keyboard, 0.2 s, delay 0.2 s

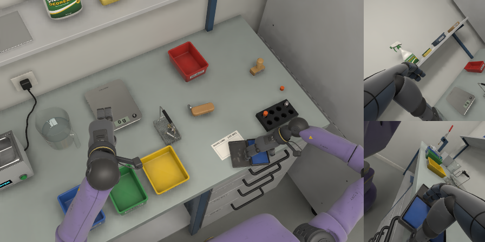R 346 1372 622, -5 100 -2, -99 -6 -12, 83, tips 16 -12 104, 26 92 107, 7 92 107. L -161 934 487, -9 89 44, 18 45 -88, 83, tips 16 11 104, 26 -92 107, 7 -92 107. Camera 1393, 3 87 49, 100 -4 0

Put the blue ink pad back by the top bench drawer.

R> f5
